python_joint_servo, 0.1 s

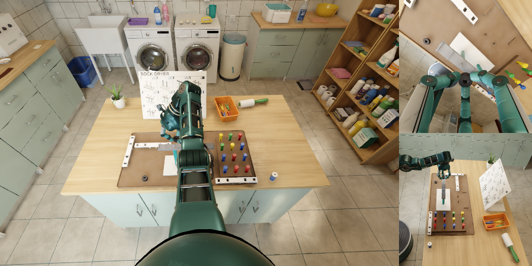R joints -9 52 58 42 -111 96, 603 147 1102, 1 -1 -100, 31 -95 1, 22, tips 0 -20 152, 17 10 151, -16 9 151. Torso joints 822. Base. Head 5 49. Camera 108 6 1714, 66 5 -75, 8 -100 0
arm.servo_j([-0.150, 0.911, 1.017, 0.739, -1.942, 1.681])
arm.gripper.move(0.022)
arm.move_thumb(0.000, -0.020, 0.152)
arm.move_index(0.017, 0.010, 0.151)
arm.move_middle(-0.016, 0.009, 0.151)
torso.move(0.822)
base.move(0.000, 0.000, 0.000)
head.move(0.080, 0.853)

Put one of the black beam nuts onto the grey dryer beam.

arm.servo_j([-0.184, 0.981, 0.813, 0.695, -1.958, 1.441])
arm.gripper.move(0.007)
arm.move_thumb(0.000, -0.009, 0.147)
arm.move_index(0.003, 0.000, 0.144)
arm.move_middle(-0.003, 0.000, 0.144)
base.move(0.000, 0.000, 0.001)
head.move(0.081, 0.854)
